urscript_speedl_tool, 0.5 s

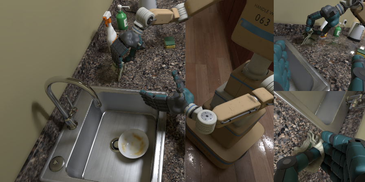R -146 657 769, -57 74 -35, -68 -66 -30, 0, tips 0 -11 177, 43 15 183, 14 15 183, -14 15 183, -43 15 183. L 64 660 567, -57 11 81, 78 -23 58, 156, tips 0 97 180, 43 -93 183, 14 -93 183, -14 -93 183, -43 -93 183. Camera 1650, -6 77 64, 100 8 0

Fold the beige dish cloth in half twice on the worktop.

speedl(in_tool([-0.002, -0.006, 0.007, -0.02, 0.01, -0.01]), a=5) # right
rq_move(255) # right
set_thumb([0.000, 0.000, 0.000]) # right
set_index([0.000, 0.000, 0.000]) # right
set_middle([0.000, 0.000, 0.000]) # right
set_ring([0.000, 0.000, 0.000]) # right
set_little([0.000, 0.000, 0.000]) # right
speedl(in_tool([0.000, 0.000, 0.000, 0.00, 0.00, 0.00]), a=5) # left
rq_move(0) # left
set_thumb([0.000, 0.000, 0.000]) # left
set_index([0.000, 0.000, 0.000]) # left
set_middle([0.000, 0.000, 0.000]) # left
set_ring([0.000, 0.000, 0.000]) # left
set_little([0.000, 0.000, 0.000]) # left
